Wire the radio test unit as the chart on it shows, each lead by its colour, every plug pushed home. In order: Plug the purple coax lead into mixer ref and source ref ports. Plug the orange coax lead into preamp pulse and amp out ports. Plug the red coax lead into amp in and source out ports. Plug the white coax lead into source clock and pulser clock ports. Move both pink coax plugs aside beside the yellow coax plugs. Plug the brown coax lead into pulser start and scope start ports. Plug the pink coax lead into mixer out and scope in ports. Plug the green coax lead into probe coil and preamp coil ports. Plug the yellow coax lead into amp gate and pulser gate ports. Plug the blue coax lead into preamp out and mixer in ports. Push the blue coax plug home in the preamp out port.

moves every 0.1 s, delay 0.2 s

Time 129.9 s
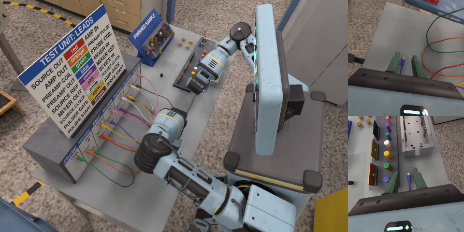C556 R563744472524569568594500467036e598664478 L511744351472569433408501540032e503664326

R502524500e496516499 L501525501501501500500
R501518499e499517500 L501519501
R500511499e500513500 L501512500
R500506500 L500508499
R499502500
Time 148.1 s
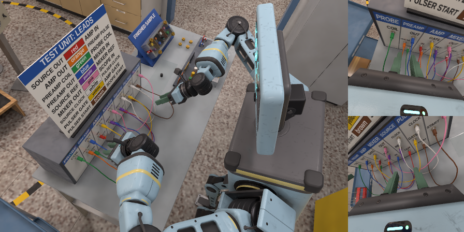C556 R506707410424565506537535586040e585652471 L461704344433569529540500592022e500643255

L516498478
L509498488500500500500
L504500495
hold
hold
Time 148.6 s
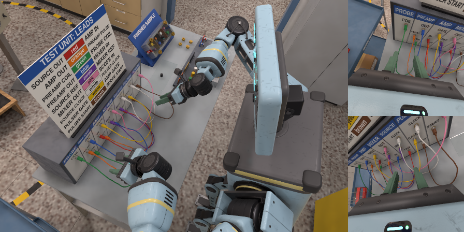C556 R506708410424565507537535586040e585652471 L470702329434569529540500592040e508646239

L500500500
hold
hold
hold
hold
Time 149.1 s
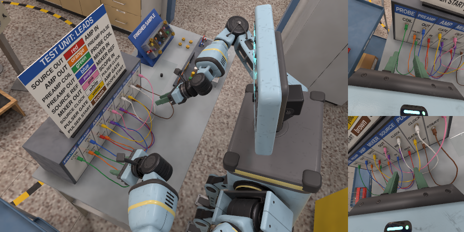C556 R506708410425565507537534586040e585652471 L470702329434569528540500592040e508646238

hold
hold
hold
hold
hold
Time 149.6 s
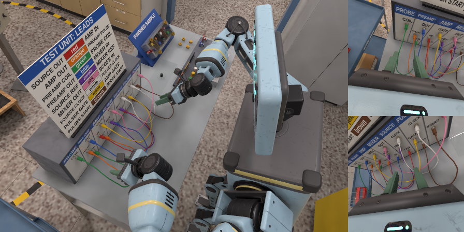C556 R506708410425565507537534586040e585652471 L470702329434569528540500592040e508646238

done
